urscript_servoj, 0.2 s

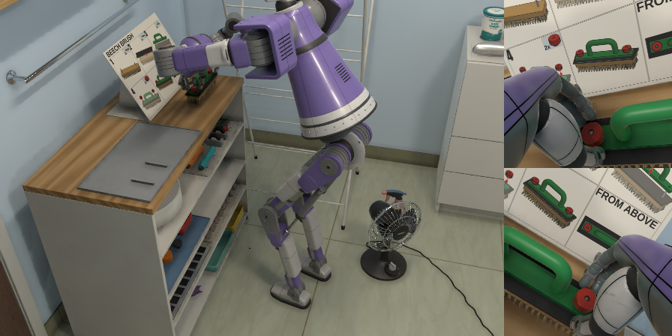R joints 54 28 -24 105 41 -79 14, 535 -126 67, -7 15 -99, 93 36 -1, 36, tips 15 21 124, 24 72 126, 6 73 125, -10 40 64. L joints 103 24 -100 112 38 -97 132, 492 31 69, 10 -15 -98, -80 -60 1, 34, tips 15 -23 124, 24 -72 125, 6 -72 125, -11 -42 61. Torso joints 426. Base. Camera -819 1501 1081, 47 -66 -59, -83 -56 -3
servoj([0.9361, 0.4973, -0.4196, 1.8342, 0.7124, -1.3744, 0.2433]) # right
rq_move(159) # right
set_thumb([0.015, 0.021, 0.124]) # right
set_index([0.024, 0.072, 0.126]) # right
set_middle([0.006, 0.073, 0.125]) # right
set_ring([-0.010, 0.040, 0.064]) # right
servoj([1.8005, 0.4116, -1.7494, 1.9464, 0.6697, -1.6843, 2.2988]) # left
rq_move(164) # left
set_thumb([0.015, -0.023, 0.124]) # left
set_index([0.024, -0.072, 0.125]) # left
set_middle([0.006, -0.072, 0.125]) # left
set_ring([-0.011, -0.042, 0.061]) # left
set_torso([0.426])
set_base([0.000, 0.000, 0.0000])

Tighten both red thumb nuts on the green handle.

servoj([1.0699, 0.5264, -0.4663, 1.6161, 1.0842, -1.3739, -0.2655]) # right
rq_move(165) # right
set_thumb([0.015, 0.023, 0.124]) # right
set_index([0.023, 0.069, 0.125]) # right
set_middle([0.006, 0.072, 0.125]) # right
set_ring([-0.010, 0.040, 0.066]) # right
servoj([1.7307, 0.2633, -1.6493, 1.7608, 0.7781, -1.9569, 2.6071]) # left
rq_move(166) # left
set_thumb([0.015, -0.024, 0.124]) # left
set_index([0.024, -0.070, 0.125]) # left
set_middle([0.006, -0.071, 0.125]) # left
set_ring([-0.010, -0.040, 0.065]) # left
set_torso([0.425])
set_base([0.000, 0.000, -0.0001])
